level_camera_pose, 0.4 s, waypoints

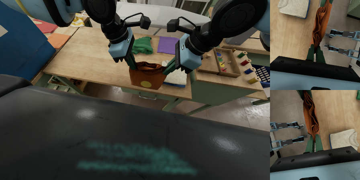R 126 285 232, -33 94 7, 20 0 98, 6. L -7 286 261, 33 94 -6, -19 0 -98, 8. Base. Head 12 63. Camera 1324, 0 89 46, 100 0 0
R532571308467594507520500598006 L498571315533594494481500402008 B500500500 E500500

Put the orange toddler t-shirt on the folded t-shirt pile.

R532571308467594507520500598005 L498572315533594493481500402006 B559442499 E501500
